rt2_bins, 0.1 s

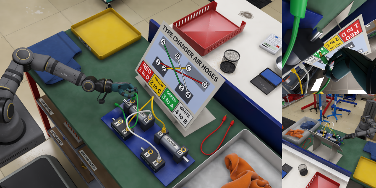R 580 -239 121, 12 -99 7, 99 12 -8, 0, tips 14 32 91, 15 46 92, 6 37 53. Base. Camera 0 -925 1315, 40 45 -80, 78 -63 4

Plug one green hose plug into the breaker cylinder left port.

0 128 128 128 127 128 128 255 128 128 128 128 128 128 128 128 128 128 128 128
